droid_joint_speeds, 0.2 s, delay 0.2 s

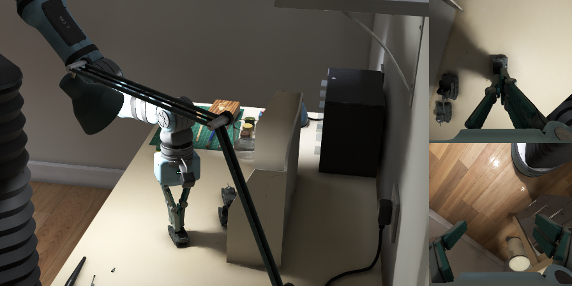R joints 31 24 82 22 -113 -3, 429 -354 99, 0 0 -100, 0 100 0, 120. L joints 39 16 56 12 -96 156, 477 333 43, 0 0 -100, -26 -96 0, 0. Torso joints 349. Camera 1554 -343 793, -74 53 -41, 57 82 2

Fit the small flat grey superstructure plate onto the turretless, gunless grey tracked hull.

[0.02, -0.02, -0.03, -0.03, 0.00, -0.01, 0.00, 0.01, 0.12, 0.29, 0.13, -0.31, 0.02, 0.58, 0.000]
